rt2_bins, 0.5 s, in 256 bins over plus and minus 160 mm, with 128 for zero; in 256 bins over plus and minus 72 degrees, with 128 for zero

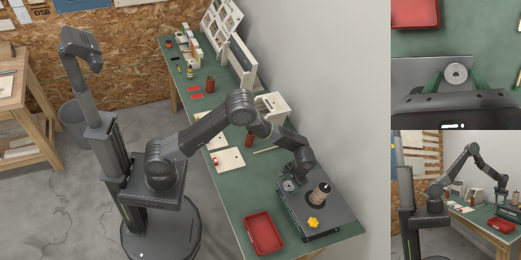R 654 25 135, 0 0 -100, -48 88 0, 70. Base. Camera 288 -621 1288, -7 61 -79, 99 13 2

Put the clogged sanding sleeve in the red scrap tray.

0 128 129 142 128 128 128 75 128 128 128
